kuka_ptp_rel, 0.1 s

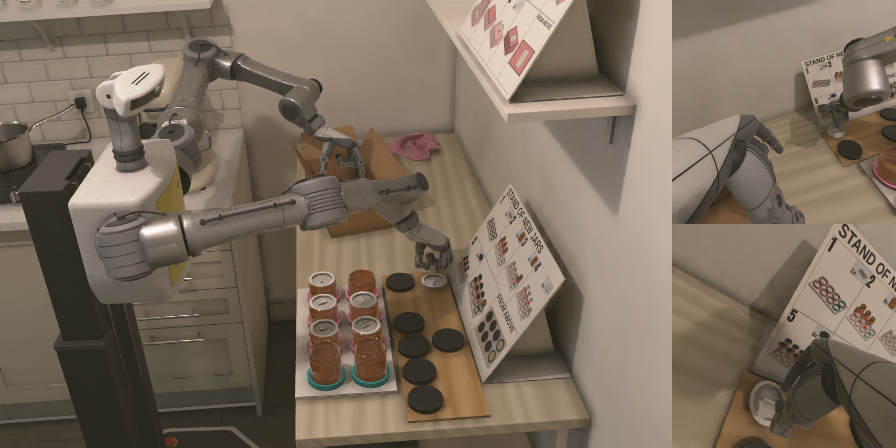R joints 99 3 -105 44 -101 61 -96, 721 156 53, -1 -1 -100, 98 -22 -1, 3, tips 17 36 122, 19 65 124, 7 47 80, -11 44 71. L joints 93 110 -100 121 -88 36 -133, 501 361 228, 4 -34 -94, -99 -13 0, 55, tips 11 -2 134, 16 -100 136, 7 -47 80, -11 -44 71. Torso joints 718. Base. Camera 539 -1391 1101, -3 86 -50, 100 1 -5

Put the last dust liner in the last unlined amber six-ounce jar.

R: PTP_REL {A1 -0.02, A2 -0.04, A3 0.00, A4 -0.10, A5 0.02, A6 0.00, A7 -0.06}
R: GRIP(3.6)
L: GRIP(55.7)
